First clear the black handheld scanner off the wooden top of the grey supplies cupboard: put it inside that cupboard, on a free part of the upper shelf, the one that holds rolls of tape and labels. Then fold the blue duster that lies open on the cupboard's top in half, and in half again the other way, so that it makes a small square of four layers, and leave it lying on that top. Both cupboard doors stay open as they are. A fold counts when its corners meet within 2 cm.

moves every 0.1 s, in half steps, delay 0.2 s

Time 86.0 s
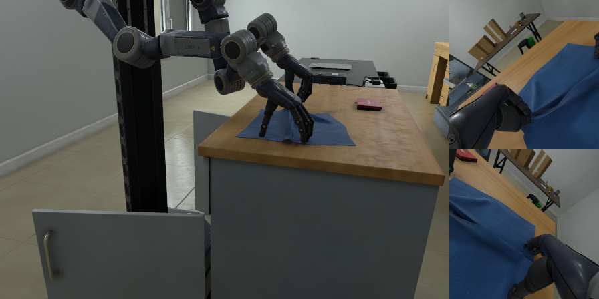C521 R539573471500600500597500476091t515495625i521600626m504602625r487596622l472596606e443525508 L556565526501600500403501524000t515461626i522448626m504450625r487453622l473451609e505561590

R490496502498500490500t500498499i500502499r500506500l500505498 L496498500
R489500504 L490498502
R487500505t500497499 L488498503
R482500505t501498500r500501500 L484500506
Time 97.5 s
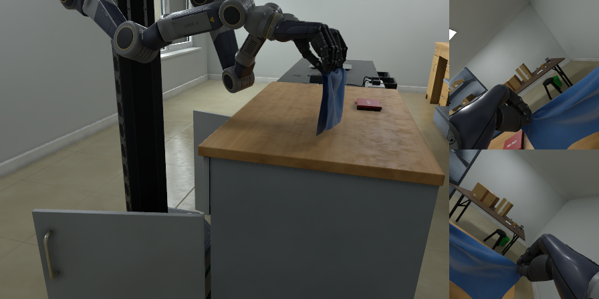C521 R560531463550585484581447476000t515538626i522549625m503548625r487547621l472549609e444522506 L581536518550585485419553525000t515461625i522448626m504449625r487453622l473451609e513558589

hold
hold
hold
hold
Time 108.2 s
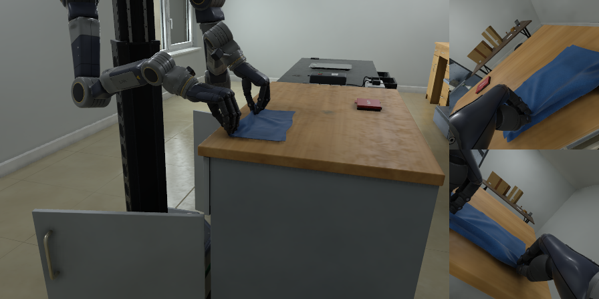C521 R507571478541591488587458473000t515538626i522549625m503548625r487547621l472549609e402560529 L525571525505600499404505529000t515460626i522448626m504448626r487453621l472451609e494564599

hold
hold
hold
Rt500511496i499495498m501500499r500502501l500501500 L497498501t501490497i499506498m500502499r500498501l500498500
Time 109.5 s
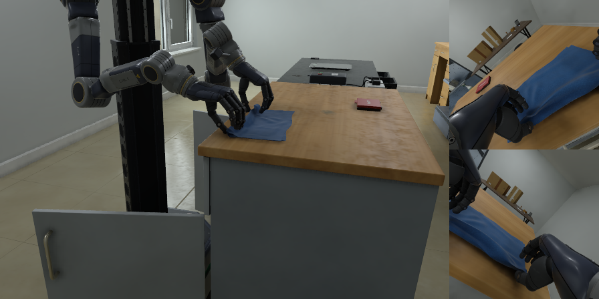C521 R507570479541591488587458473026t515526625i521568626m504567626r488568621l472569609e402560529 L525570525505600499404505529026t515474624i521433625m504432625r488432621l473430609e495564599

R477486507 L491464505e536492479
R478484505 L493458501e544490472
R484486506 L497462501e529492469
R491488505 L500466500e507496470
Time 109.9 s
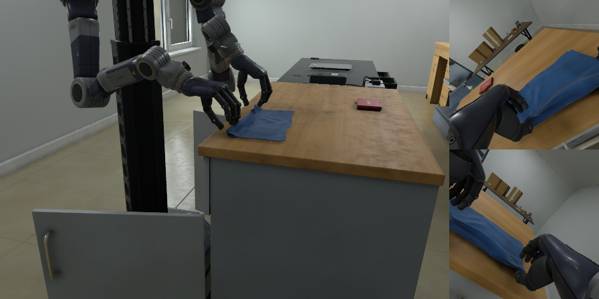C521 R503567480541590488586457473026t515526625i521568626m504567626r488568621l472570609e400561531 L524563526505600499404505529026t515474625i521433625m504432625r488432621l473430609e501562595

R492488503 L500468500e478502470
R492488503 L497470501e457504469
R491488505 L497474503e451504469
R494472504 L498482504500500500500e462502478
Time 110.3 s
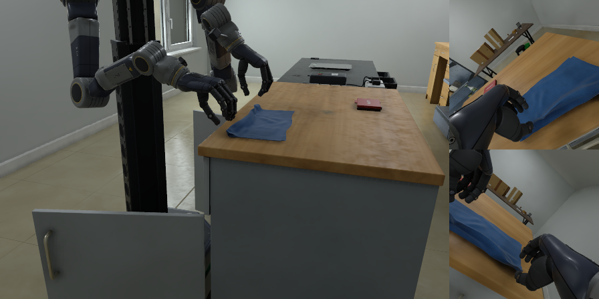C521 R502564480541591488587458473026t515526625i521568626m504567626r488568621l472570609e400561531 L524556525504600499404505529026t515474625i521433625m504432625r488432621l473430609e498562588

R497448503
R499450502
R499476502
hold
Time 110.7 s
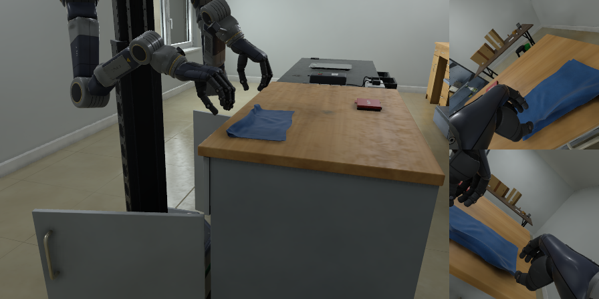C521 R501556480541591488587458473026t515526625i521568626m504567626r488568621l472570609e401560528 L523554526504600499404505529026t515474625i521433625m504432625r488432621l473430609e493562585

hold
R489486462500490504500 L501512507
R476472421502480510500 L506526516
R471464405501476512500 L508538521501500503500
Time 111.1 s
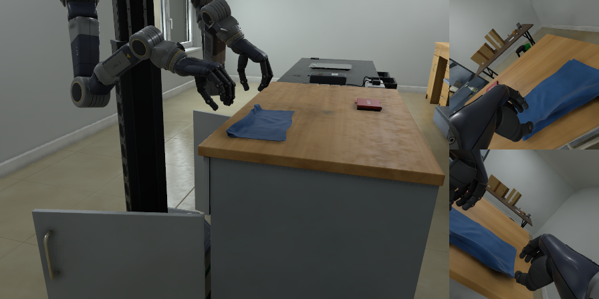C521 R500555478540591489588459476026t515526625i521568626m504567626r488568621l472570609e402559525 L524555526504600499404505529026t515474625i521433625m504432625r488432621l473430609e492563586

R474466413502478510500 L511546525
R484478449502488505500 L512546523
R493490486 L511540518499500502500
L512528512
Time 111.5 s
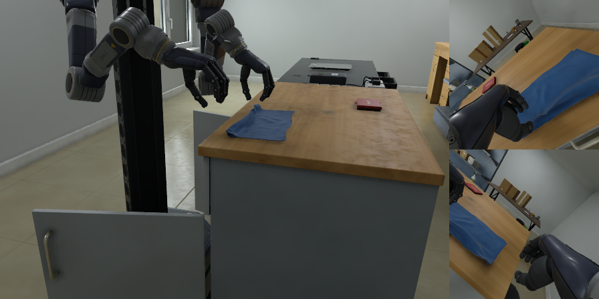C521 R495549460534594496593466489026t515526625i521568626m504567626r488568621l472570609e405549508 L526564530503600500404503529026t515474625i521433625m504432625r488432621l473430609e488564598

L512518503
L510516498
L510514498
L507510499
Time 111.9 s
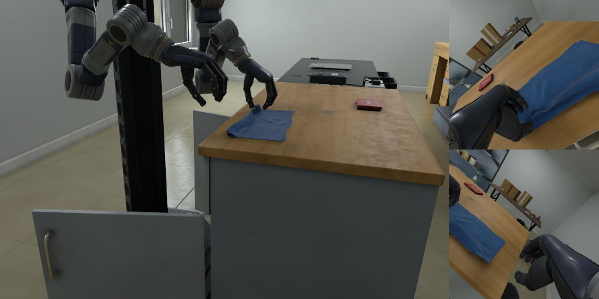C521 R495548460534594496593466489026t515526625i521568626m504567626r488568621l472570609e406549508 L529570532502600499404502529026t515474625i521433625m504432625r488432621l473430609e486564602

L507510499
L504508500
L502504501
L499502502
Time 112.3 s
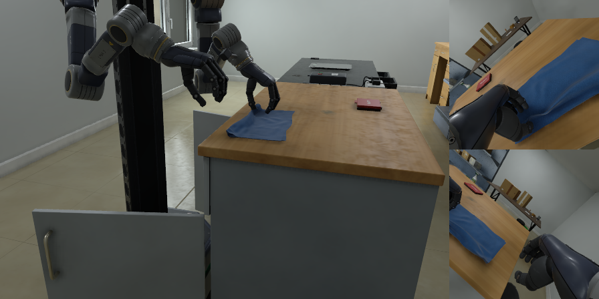C521 R495548460534594496593466488026t515526625i521568626m504567626r488568621l472570609e405549508 L530572531502600499404502529026t515474625i521433625m504432625r488432621l473430609e485564602

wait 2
Lt501509499i500492500m500492500r500492500l500492500
Lt501513499i500490500m500490500r500490500l500491500
Lt501514499l500492500
Lt500511500
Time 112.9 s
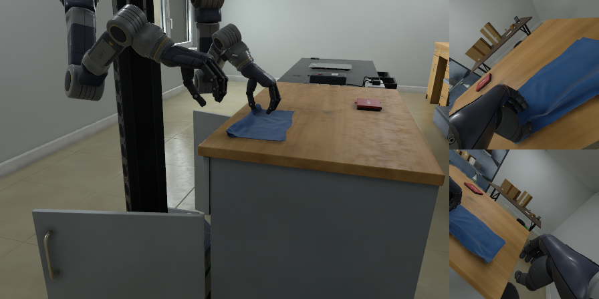C521 R495548460534594496593466488026t515526625i521568626m504567626r488568621l472570609e405549508 L531572531502600499404502529037t515479624i521427625m504426625r487426621l473424609e485564603

hold
hold
Lt500501500
Lt500495500i500501500r500505500l500505500
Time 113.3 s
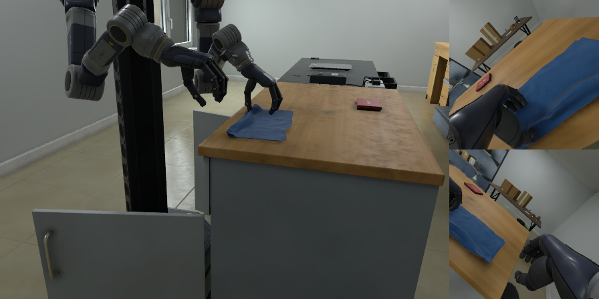C521 R495548460534594496593466488026t515526625i521568626m504567626r488568621l472570609e406549508 L531572531502600499404502529051t515489624i521423625m504423625r487422621l473421609e485564603

Lt500488500i500504500m500502500
Lt501482499i500507500m500504500
Lt501483498i500507499r500502500l500502500
Lt501491499m500504500r500504500l500503500
Lt500498500i500503500m500504500r500506500l500505500
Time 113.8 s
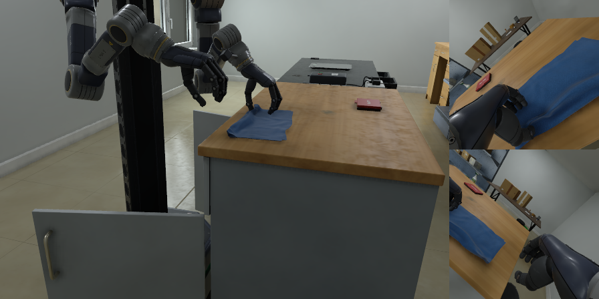C521 R495548460534594496593466488026t515526625i521568626m504567626r488568621l472570609e405549508 L530572531502600499404502529034t515476623i521428625m504425625r488427621l473425609e485564603

Lt499503501l500505500
Lr500504500l500504500
Li500501500m500502500r500503500l500503500
Lt500502501l500503500
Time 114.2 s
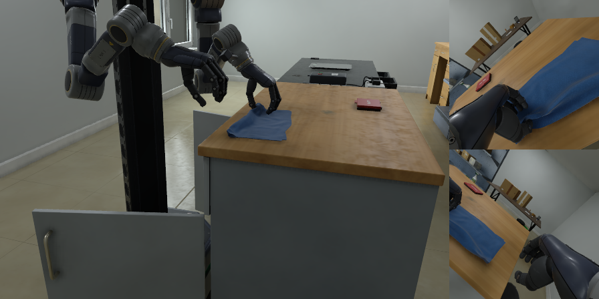C521 R495548460534594496593466488026t515526625i521568626m504567626r488568621l472570609e406549508 L531572531502600499404502529026t516472623i521431625m504429625r488433621l472430609e485564603

Lt500502501l500502500
Lt500504501i500497501m500498501r500498500l500498501
Lt500511501i500491501m500491501r500489501l500492501
Lt500517501i500485501m500486501r500485501l499482501
Lt500517501i500485500m500486500r500482500l500485500
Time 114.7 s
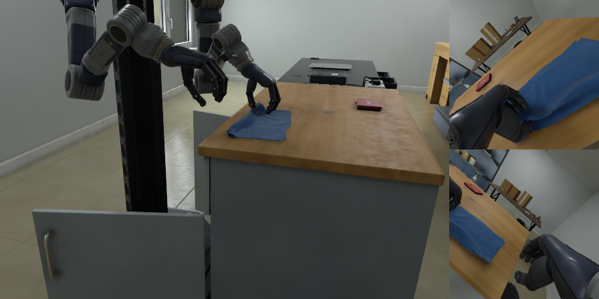C521 R495548460534594496593466488026t515526625i521568626m504567626r488568621l472570609e405549508 L531572531502600499404502529028t515474624i521431625m504430625r488434621l472432610e485564603

Lt500514500m500489499l501491499
Lt500511499i500496499m500495499l501495499
Lm500499500
Lt500505499m500501500
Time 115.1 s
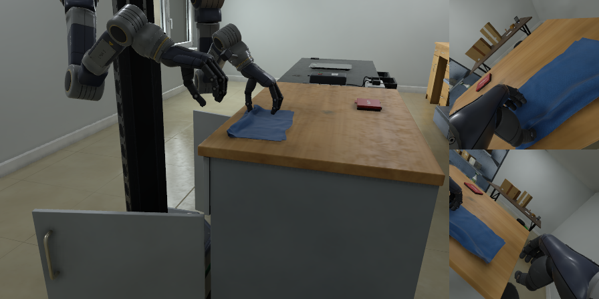C521 R495548460534594496593466488026t515526625i521568626m504567626r488568621l472570609e405549508 L531572531502600499404502529061t515491625i521415626m504414625r487415622l472416610e485564602

Lt500502500
Lt500501500m500501500
Lt500498500i500502500r500504500l500504500
Lt500491501i500505500m500502500r500506500l500506500
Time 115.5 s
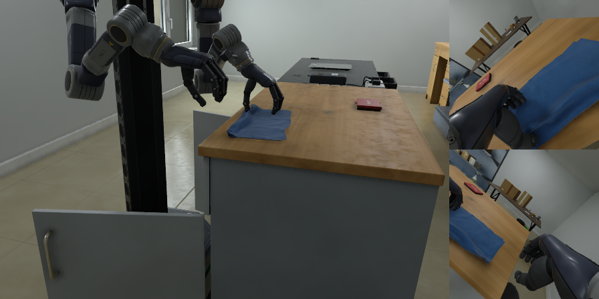C521 R495548460534594496593466488026t515526625i521568626m504567626r488568621l472570609e405549508 L531572531502600499404502529066t515496624i521414625m504414625r487414622l472412610e485564603

Lt501488501i500507501m500503500r500506500
Lt501490500i500505500r500504500l500503499
L499502502t500495500m500502500r500504500l500503500
Lt500497500i500502500m500503500r500505500l500504500
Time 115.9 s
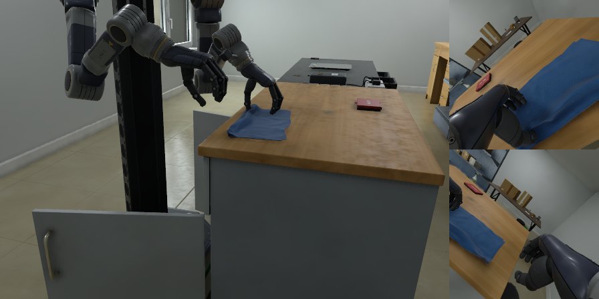C521 R495548460534594496593466488026t515526625i521568626m504567626r488568621l472570609e405549508 L530572531502600499404502529053t515487625i521421626m504417625r487420622l472419609e485564602

Lt500499500m500503500r500505500l500504500
hold
Li500501500m500502500r500502500l500503500
Li500501500r500502500
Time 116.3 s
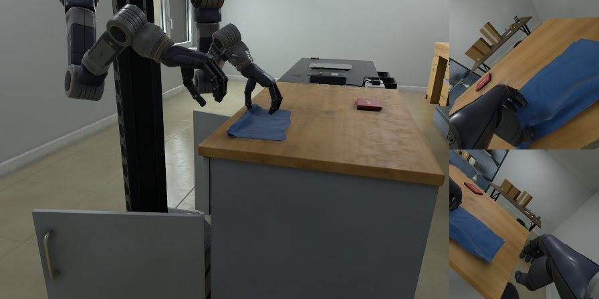C521 R495548460534594496593466488026t515526625i521568626m504567626r488568621l472570609e406549508 L530572531502600499404502529049t515486624i521423626m504420625r488426622l472424609e485564603

hold
Li500501500m500501500l500501500
L499500502r500501500
L499496502m500501500
L500488500t500499500i500501500l500501500
L500478500i500498500m500499500r500497500l500497500
L499472502t500506500i500491500m500493500r500489500l500486500
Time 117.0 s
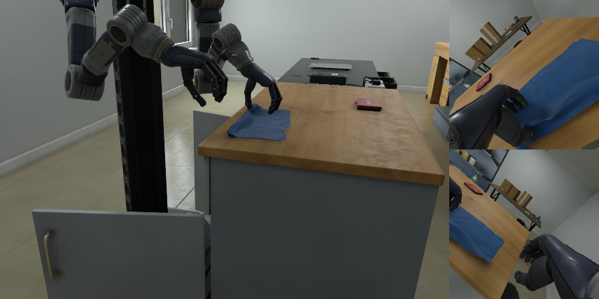C521 R495548460534594496593466488026t515526625i521568626m504567626r488568621l472570609e406549508 L530571531502600500404502529047t515486624i521424626m504422625r488428622l472426609e486564602

L499470502
L499478502r500490500
hold
L499498502r500497500
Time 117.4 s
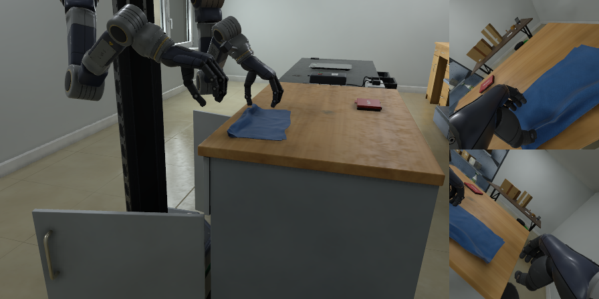C521 R495548460534594496593466488026t515526625i521568626m504567626r488568621l472570609e406549508 L530566531502600499404502529060t515491624i521415626m504415625r488417622l472412609e488564598

hold
Lt500497500i500501500m500502500r500501500l500501500
L503498503500506500500t500494500i500505500m500505500r500505500l500510500
L505498509500514500500l500505500
L507500514500522500500t500495500i500505500m500505500r500505500l500503500
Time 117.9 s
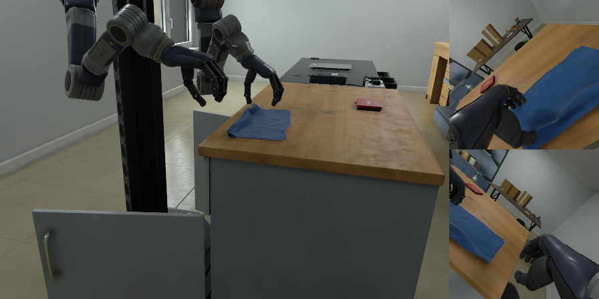C521 R495548460534594496593466488026t515526625i521568626m504567626r488568621l472570609e405549508 L531565531502600499405502531057t515489624i521416626m504417625r488416622l472415610e488564598

L512500517502530501500t500496500i500505500m500505500r500505500l500502500
L514500517502534501500t499500500i500501500m499500500
L514498517500536500500t500495500i500503500m500501500
L513498519502536501500t500501500i500501500
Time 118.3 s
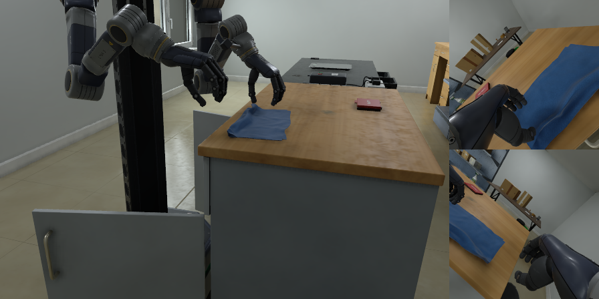C521 R495548460534594496593466488026t515526625i521568626m504567626r488568621l472570609e405549508 L533565534502600500413501550047t515484624i521422626m504423625r488422622l472420610e485564602

L513498519502534501500t500494500i500504500m500503500
L514500517501534503500t500499500i500501500m500501500
L514500517501534503500t500493499i500504499m500502499
L514498517500534500500t500501500i500499500m500501500
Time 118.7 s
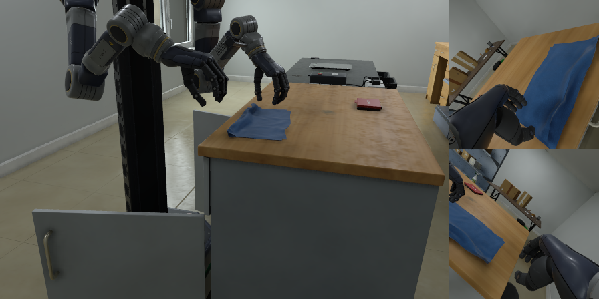C521 R495548460534594496593466488026t515526625i521568626m504567626r488568621l472570609e405549508 L536565538501600501430500571041t515481624i521425626m504424625r488423622l472421610e483564603

L513498519500536500500i500499500
L513498519502536501500
L512498517502534501500
L512498517502534501500
